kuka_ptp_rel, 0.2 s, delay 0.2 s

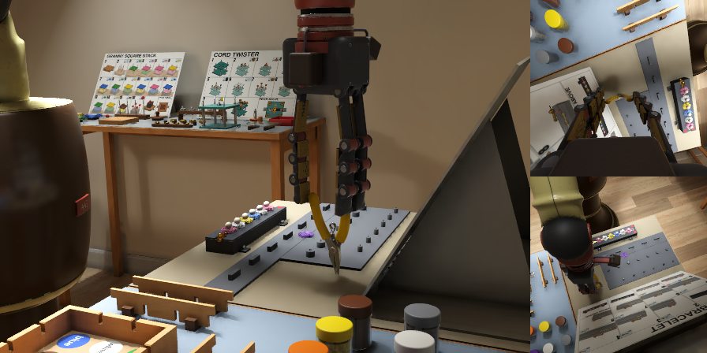R joints 29 36 27 68 0 50 98, 639 -337 115, 0 0 -100, -79 61 1, 58. Torso joints 255. Camera 637 -1063 287, -9 97 -21, 100 9 -2

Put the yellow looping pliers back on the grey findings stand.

PTP_REL {A1 1.18, A2 0.54, A3 0.27, A4 -0.11, A5 -0.01, A6 -0.69, A7 -1.17}
GRIP(58.0)
